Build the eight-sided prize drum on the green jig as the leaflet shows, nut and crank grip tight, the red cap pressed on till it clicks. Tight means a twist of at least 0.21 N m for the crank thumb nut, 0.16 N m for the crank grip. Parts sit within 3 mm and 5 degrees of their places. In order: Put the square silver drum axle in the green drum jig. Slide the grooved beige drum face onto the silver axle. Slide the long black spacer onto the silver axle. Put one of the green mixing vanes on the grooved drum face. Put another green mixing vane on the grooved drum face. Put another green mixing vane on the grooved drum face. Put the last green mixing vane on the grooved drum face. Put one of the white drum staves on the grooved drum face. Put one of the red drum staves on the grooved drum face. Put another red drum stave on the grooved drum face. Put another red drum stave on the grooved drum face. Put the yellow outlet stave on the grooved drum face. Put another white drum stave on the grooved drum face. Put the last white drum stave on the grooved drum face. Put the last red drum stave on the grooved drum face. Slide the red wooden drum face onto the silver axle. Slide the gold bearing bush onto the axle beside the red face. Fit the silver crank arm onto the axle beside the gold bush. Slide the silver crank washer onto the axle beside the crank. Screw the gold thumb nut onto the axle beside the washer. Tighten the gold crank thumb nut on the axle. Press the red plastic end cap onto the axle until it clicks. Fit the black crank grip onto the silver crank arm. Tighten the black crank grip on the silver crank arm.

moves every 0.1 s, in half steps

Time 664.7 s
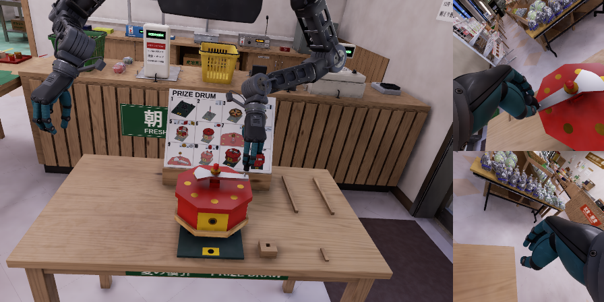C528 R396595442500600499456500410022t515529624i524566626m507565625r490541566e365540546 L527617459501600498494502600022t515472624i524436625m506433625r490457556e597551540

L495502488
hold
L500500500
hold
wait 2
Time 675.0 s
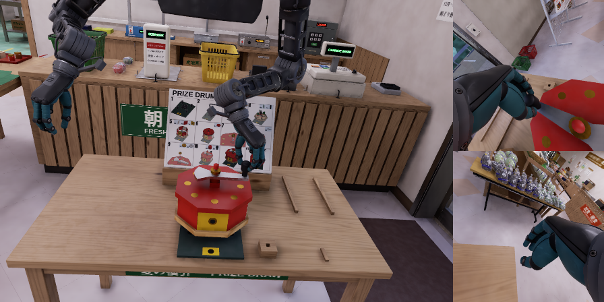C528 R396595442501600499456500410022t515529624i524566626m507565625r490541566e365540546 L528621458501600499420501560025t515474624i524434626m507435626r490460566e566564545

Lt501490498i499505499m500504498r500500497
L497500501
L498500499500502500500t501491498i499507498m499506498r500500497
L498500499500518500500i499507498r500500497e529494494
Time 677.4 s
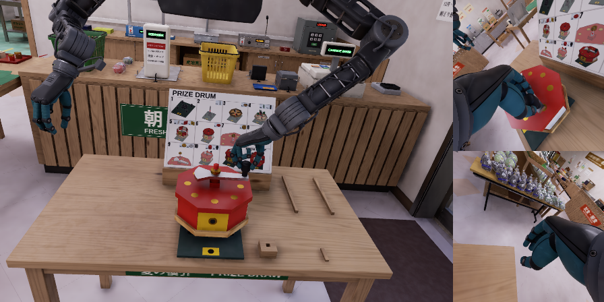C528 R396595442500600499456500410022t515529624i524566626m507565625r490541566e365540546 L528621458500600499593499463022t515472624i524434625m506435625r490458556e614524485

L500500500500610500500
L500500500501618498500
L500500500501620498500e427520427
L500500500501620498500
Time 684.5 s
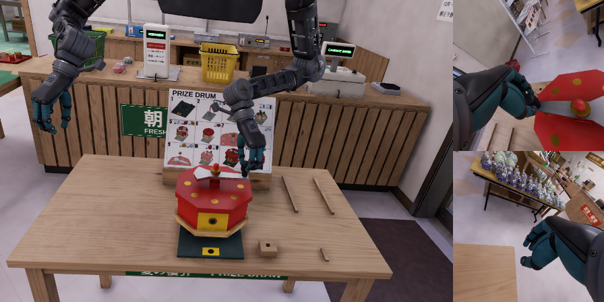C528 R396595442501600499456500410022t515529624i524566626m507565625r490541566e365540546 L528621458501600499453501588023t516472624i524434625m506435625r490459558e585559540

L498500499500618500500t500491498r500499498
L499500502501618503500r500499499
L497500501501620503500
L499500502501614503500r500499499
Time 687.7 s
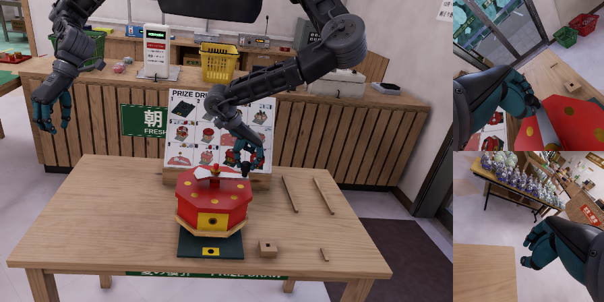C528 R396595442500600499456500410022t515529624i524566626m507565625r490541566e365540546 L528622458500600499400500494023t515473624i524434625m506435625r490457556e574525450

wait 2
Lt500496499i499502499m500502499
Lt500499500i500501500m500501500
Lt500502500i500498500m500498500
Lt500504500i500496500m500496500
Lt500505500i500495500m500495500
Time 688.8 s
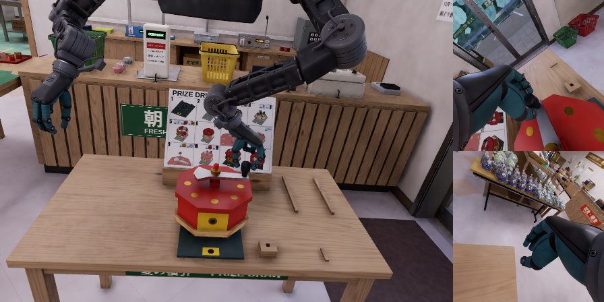C528 R396595442500600499456500410022t515529624i524566626m507565625r490541566e365540546 L528622458500600499400500494035t514478624i524428625m506428625r490460560e574525450

L500500500500476500500
L500500500500448500500t501500500r500500504
L500500500500416500500e525514517
L502500501500394500500
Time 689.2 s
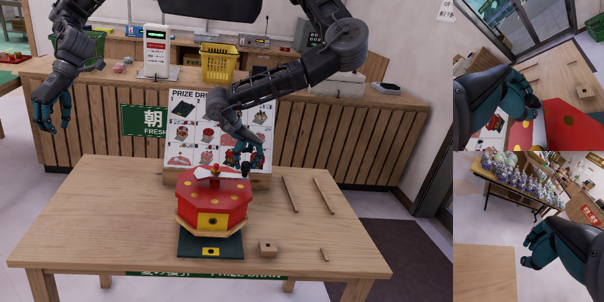C528 R396596442501600499456500410022t515529624i524566626m507565625r490541566e365540546 L527622458500600499412500453035t515478624i524428625m506428625r490460565e577527453

L501500498500382500500
L503500499500380500500
L501500498500380500500e562504541
L502500501502382501500
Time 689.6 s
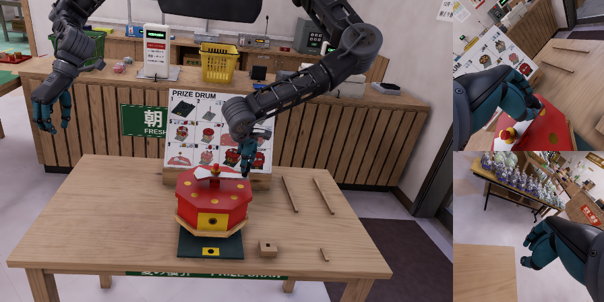C528 R396595442501600499456500410022t515529624i524566626m507565625r490541566e365540546 L528622458501600499477499403035t515478624i524428625m506428625r490460566e588530460

L500500500502382501500
L502502501500380500500e577492559
L502500501499380502500
L502500501499382502500
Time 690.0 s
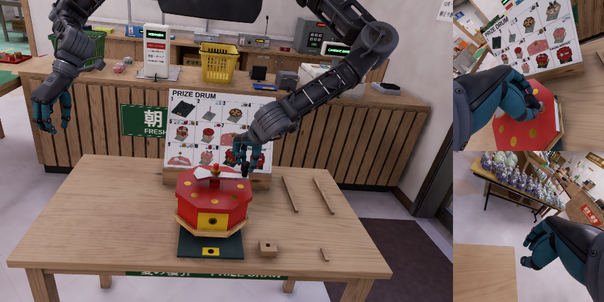C528 R396595442501600499456500410022t515529624i524566626m507565625r490541566e365540546 L528622458501600500557499418035t515478624i524428625m506428625r490460566e602528471

L502500501499382502500
L499500502499386502500e562470564
L501500503497396501500
L501500503497410501500
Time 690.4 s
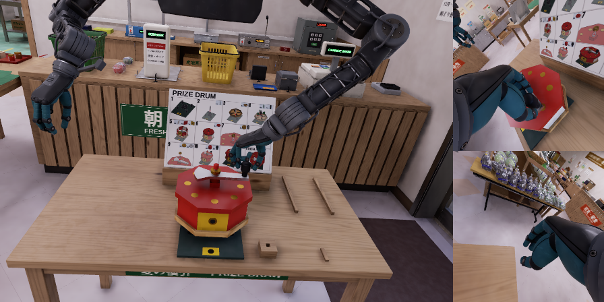C528 R396596442501600499456500410022t515529624i524566626m507565625r490541566e365540546 L528622458502600500598498481035t515478624i524428625m506428625r490460566e614523484

L498500503499426502500
L496498502499440502500
L496498502499448502500
L498498503499450502500
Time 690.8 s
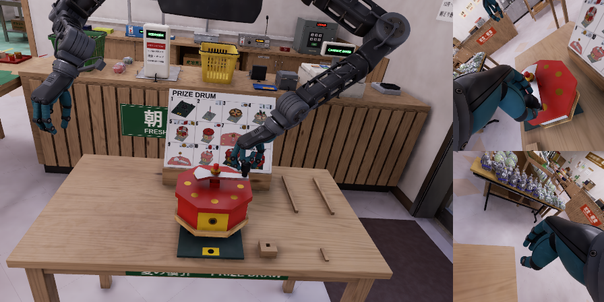C528 R396595442501600499456500410022t515529624i524566626m507565625r490541566e365540546 L528622459501600500598499518035t515478624i524428625m506428625r490460566e618522492

L499500502500448500500
L499502502500446500500
L497500501500440500500
L499500502498430499500
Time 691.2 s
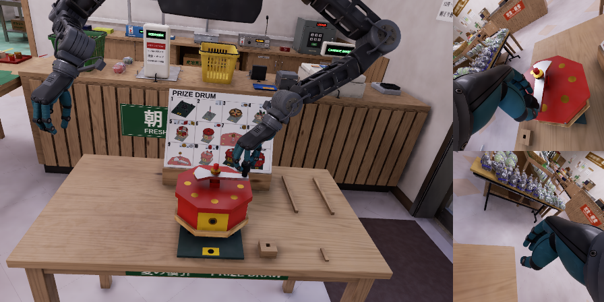C528 R396595442501600499456500410022t515529624i524566626m507565625r490541566e365540546 L528622459501600500581499559035t515478624i524428625m506428625r490460566e619528503

L500500500498416499500
L498500499498402499500
L499500497498390499500
L498500499498382499500e416590595
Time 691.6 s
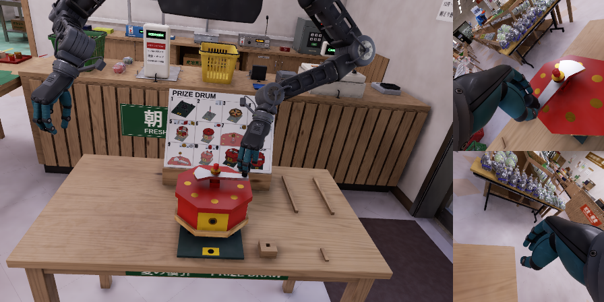C528 R396595442501600499456500410022t515529624i524566626m507565625r490541566e365540546 L528621458500600500535500594035t515478624i524428625m506428625r490460566e612541522

L499500502498380499500
L498500499498380499500t500496500i500504500m500505500
L497502501501380498500e354584558
L495500501501390498500t500496500i500504500m500505500
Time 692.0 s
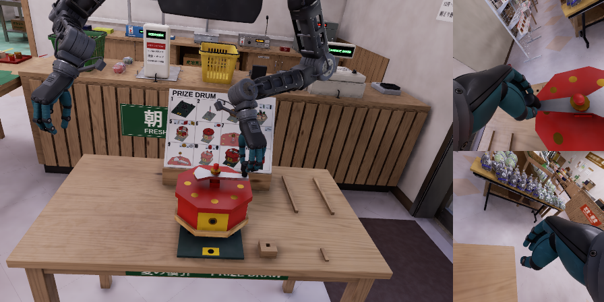C528 R396596442500600499456500410022t515529624i524566626m507565625r490541566e365540546 L528622458499600499444500583028t515475624i524431625m506432625r490460566e588558537

L495500501501416498500t500497500i500504500m500505500
L496500502501444498500t500497500i500504500m500505500
L497500501501474498500t500497500i499500500m500501500
L496500500501492498500t500499500i499501500m500501499
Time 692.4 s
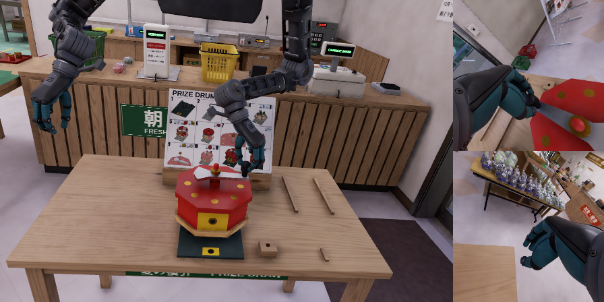C528 R396595442500600499456500410022t515529624i524566626m507565625r490541566e365540546 L528621459500600499420501560025t515473624i524433625m506434626r490460566e571564540

Lt501495499i499503499m500504498r500499499
Lt501491498i499506499m500506498r500500497
L497500501500502500500
L497500501500516500500t501494498i500504499m500505498r500500497
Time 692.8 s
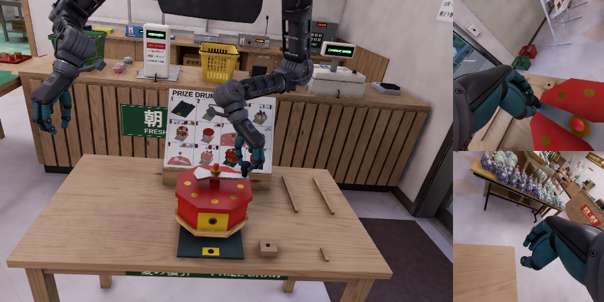C528 R396595442501600499456500410022t515529624i524566626m507565625r490541566e365540546 L528621458501600499420501561023t515472624i523433626m506435626r490460563e571564540

L497500501500536500500r500500497e552484491
L500500500500570500500t501493498i500505498
L498500499501598503500t501494499i499505499r500500497
L500500500501614503500t501494499i499504499m500504499e642430451
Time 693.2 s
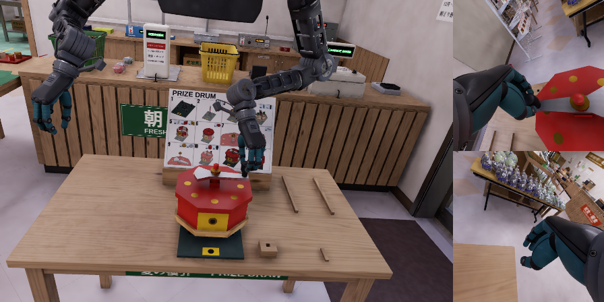C528 R396596442501600499456500410022t515529624i524566626m507565625r490541566e365540546 L528622458501600499462501593023t515472624i524433625m506435625r490460559e587558537

L497500501501620503500r500499497
L497500501500620500500
L496500502502620501500
L496500502501612503500r500498499
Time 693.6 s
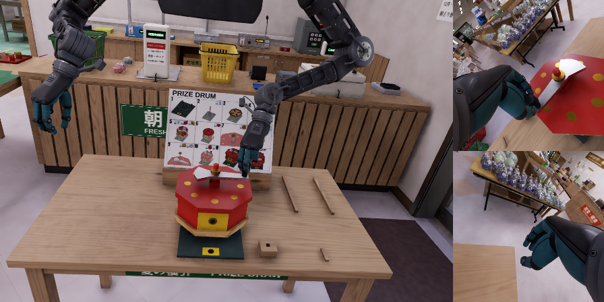C528 R396595442501600499456500410022t515529624i524566626m507565625r490541566e365540546 L528622458502600499544500590023t515473624i523433625m506435625r490459557e611541522

L498500503502604504500
L498500503501590503500
L499500502501578503500
L499500502502566501500
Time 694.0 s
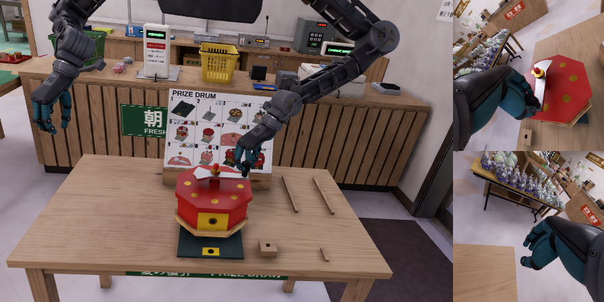C528 R396595442500600499456500410022t515529624i524566626m507565625r490541566e365540546 L528622458501600499587500549023t515473624i523434625m506435625r490457556e619528504

L499500502502558501500
L499500502502554501500
L501500503502552501500
L501500503503554499500
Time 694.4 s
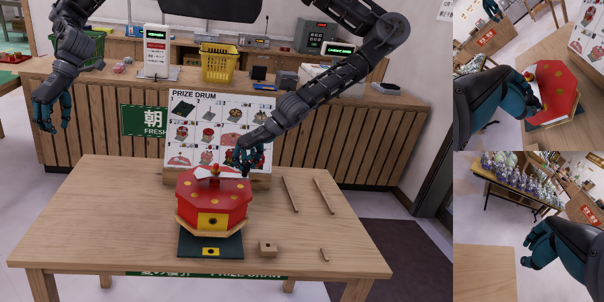C528 R396595442500600499456500410022t515529624i524566626m507565625r490541566e365540546 L528622458500600499599500513023t516473624i523434625m506435625r490457556e618522492

L501500503501556498500
L501500503500566500500
L501500503502578501500
L499500502502596501500e459514443
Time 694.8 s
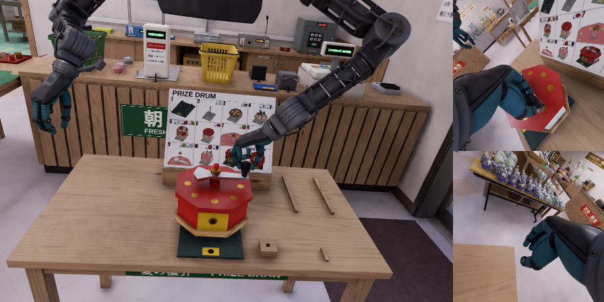C528 R396595442500600499456500410022t515529624i524566626m507565625r490541566e365540546 L528622458500600499594500465023t515472624i523433625m506435626r490457556e614522484

L499500502500610500500
L500500500500618500500
L502500501501620498500
L500500500501620498500e420514430
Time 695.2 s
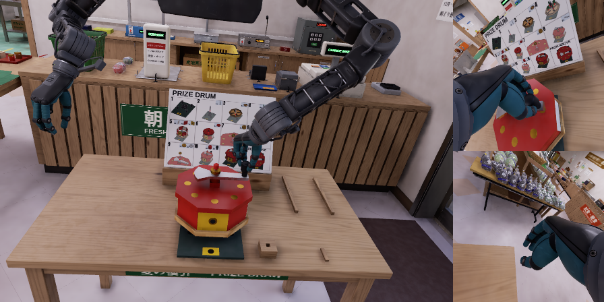C528 R396595442500600499456500410022t515529624i524566626m507565625r490541566e365540546 L528622458500600499538499407023t515473624i523434625m506435626r490457556e602527470

L500500500499620497500
L500500500499620497500
L502500501501620498500e426498448
L501500498500618500500
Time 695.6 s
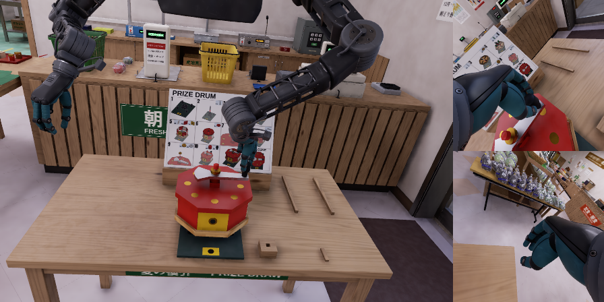C528 R396596442500600499456500410022t515529624i524566626m507565625r490541566e365540546 L528622459500600500456500410023t516473624i523434625m506435625r490457556e587528458

L501500498500618500500t499494499i500503500
L500500500498618499500
L500500500498616499500t499492498i500504499e447482469
L500500500498596499500t500491498m500505498
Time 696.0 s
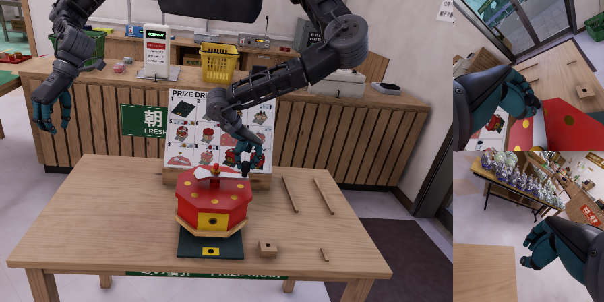C528 R396595442500600499456500410022t515529624i524566626m507565625r490541566e365540546 L528622459500600499404500471023t515473624i524434625m506435625r490457556e576525451

L499500497500570500500t500490498i500504499
L498500499500538500500t501492498
Lt501494499i500502500m500504499
L498500499500502500500t501493498i499503499
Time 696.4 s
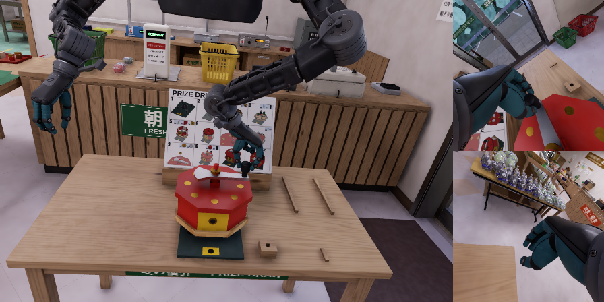C528 R396596442500600499456500410022t515529624i524566626m507565625r490541566e365540546 L528622459500600499400500495023t515473624i524434626m506435626r490457556e572523449

Lt501492498i499504499m500505498
Lt501491498i499505499m500506498
Lt500494499i500503500m500503499
Lt500499500i500501500m500501500
Lt500502500i500498500m500498500
Lt500504500i500496500m500496500
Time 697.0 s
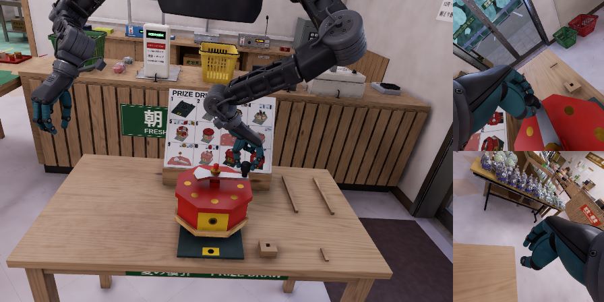C528 R396596442501600499456500410022t515529624i524566626m507565625r490541566e365540546 L528622458500600499400500494026t515474624i524432626m506433626r490457556e572523449

Lt500506500i500494500m500492500r500501501
L500500500t500504500r500501505
Li500498499m500496499r500503506
Lm500500499r500502506
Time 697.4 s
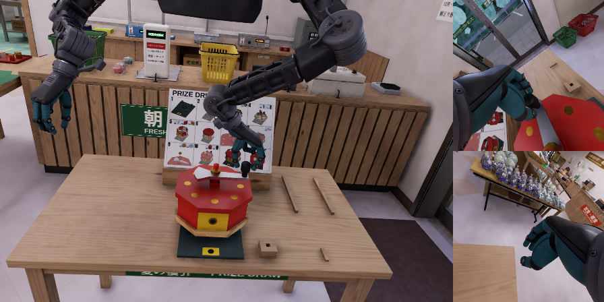C528 R396595442500600499456500410022t515529624i524566626m507565625r490541566e365540546 L527622458500600499400500494036t515478624i524428625m506427625r490460562e572523449

L502500501500492500500m500501500r500501505
L502500501500474500500
L500500500500450500500
L500500500500418500500i500500501r500500501
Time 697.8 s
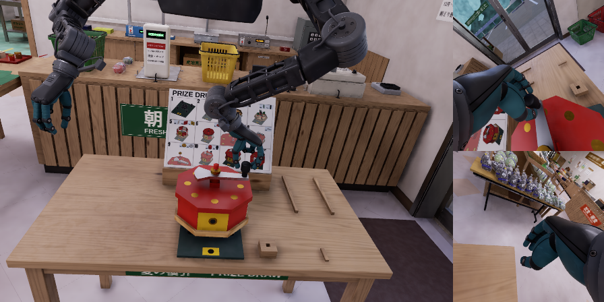C528 R396595442500600499456500410022t515529624i524566626m507565625r490541566e365540546 L528622458500600499404500471036t514478624i524428625m506427626r490460565e574524450

L500500500500394500500
L503500499501384498500
L501500498500382500500e555508532
L500500500500382500500
